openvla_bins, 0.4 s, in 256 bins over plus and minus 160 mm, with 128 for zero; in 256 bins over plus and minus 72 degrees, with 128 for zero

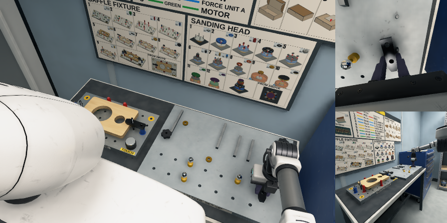R 317 266 906, 1 67 74, 97 17 -16, 24. Base. Camera 887, 0 -67 -74

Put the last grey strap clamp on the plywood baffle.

126 114 114 128 127 127 25 128 128 128
